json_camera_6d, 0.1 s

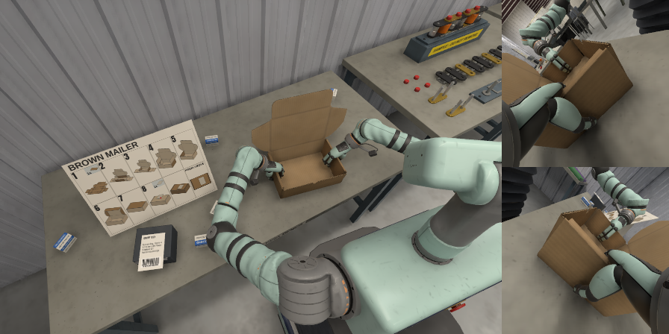R 335 -12 1055, -7 58 81, -96 17 -20, 11, tips 13 28 104, 18 51 105, 3 52 104. L 97 45 1024, 8 54 84, -96 27 -9, 8, tips 13 -29 104, 18 -49 104, 4 -51 104. Base. Camera 896, -2 -56 -83
{"right": {"position": [0.335, -0.012, 1.055], "rotation": [0.256, 0.797, -0.547, -0.964, 0.173, -0.200], "gripper": 0.011, "thumb": [0.013, 0.028, 0.104], "index": [0.018, 0.051, 0.105], "middle": [0.003, 0.052, 0.104]}, "left": {"position": [0.097, 0.045, 1.024], "rotation": [0.271, 0.794, -0.543, -0.959, 0.269, -0.086], "gripper": 0.008, "thumb": [0.013, -0.029, 0.104], "index": [0.018, -0.049, 0.104], "middle": [0.004, -0.051, 0.104]}, "base": [0.000, 0.000, 0.000]}

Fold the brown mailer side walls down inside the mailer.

{"right": {"position": [0.333, -0.015, 1.057], "rotation": [0.265, 0.795, -0.546, -0.962, 0.178, -0.207], "gripper": 0.000, "thumb": [0.014, 0.037, 0.101], "index": [0.017, 0.045, 0.103], "middle": [0.003, 0.050, 0.104]}, "left": {"position": [0.096, 0.044, 1.025], "rotation": [0.275, 0.794, -0.543, -0.958, 0.276, -0.082], "gripper": 0.000, "thumb": [0.013, -0.040, 0.101], "index": [0.017, -0.044, 0.103], "middle": [0.004, -0.049, 0.104]}, "base": [0.000, 0.000, 0.000]}
